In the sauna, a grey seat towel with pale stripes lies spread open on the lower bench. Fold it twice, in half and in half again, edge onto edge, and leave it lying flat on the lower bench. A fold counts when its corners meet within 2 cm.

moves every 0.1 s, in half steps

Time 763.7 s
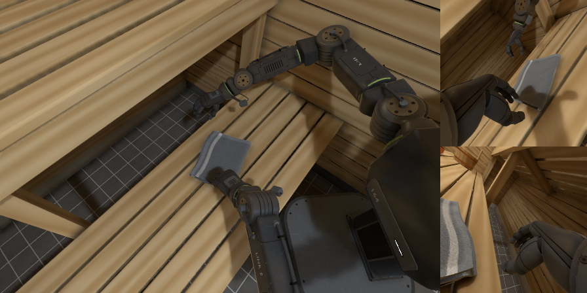C558 R484668391469593482410465473037t512514605i518564605m503564605r490564602l477566592e586606413 L507658316493599512553514416026t512480605i518441606m503441605r490441602l477439592e540622219

R489506505501460524500e482532491
R490506503500462522500e484546490
R493506504500464522500e484552490
R496512506500462522500e484560486
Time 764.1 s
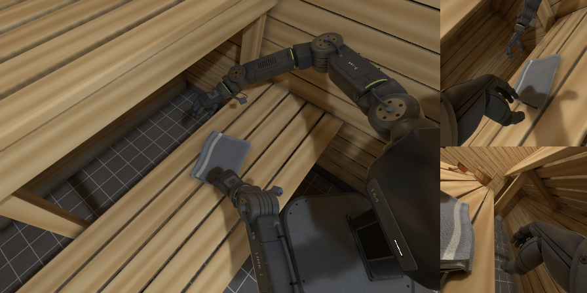C558 R482669391463590476422456455037t512514605i518564605m503564605r490564602l477566592e584612411 L507658316493599512553514416026t512480605i518441606m503441605r490441602l477439592e540622219

R497514508500458522500e477566481
R497518508501456524500e467574474
R497520508500456522500e460574466
R498518505500460522500e457568464
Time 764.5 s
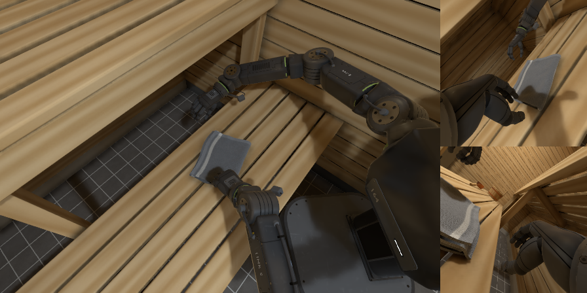C558 R481672392459586468438448440037t512514605i518564605m503564605r490564602l477566592e580622408 L507658316493599512553514416026t512480605i518441606m503441605r490441602l477439592e540622219

R500520504500466518500e459556463
R501522502e464550469
R500524500501486506500
R500518500
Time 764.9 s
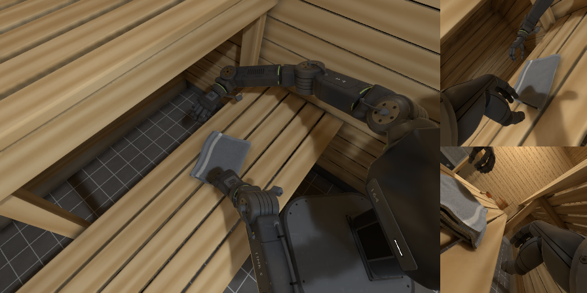C558 R481675393458582461452444432037t512514605i518564605m503564605r490564602l477566592e575630403 L507658316493599512553514416026t512480605i518441606m503441605r490441602l477439592e540622219

hold
hold
hold
hold
R513494478496496497500
